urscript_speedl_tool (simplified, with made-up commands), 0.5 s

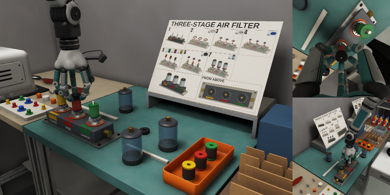R -239 266 797, 0 100 -1, -79 0 -61, 42, tips 0 -29 147, 27 -9 146, 17 24 147, -17 23 146, -27 -9 146. Base. Camera 391, -1 33 94, 100 3 0

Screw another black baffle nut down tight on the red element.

speedl(in_tool([0.000, 0.000, -0.001, 0.00, 0.00, 0.09]), a=5)
rq_move(227)
set_thumb([0.000, 0.016, 0.000])
set_index([-0.013, 0.006, 0.001])
set_middle([-0.009, -0.014, 0.000])
set_ring([0.009, -0.010, 0.001])
set_little([0.012, 0.003, 0.001])
set_base([0.000, 0.000, 0.000])
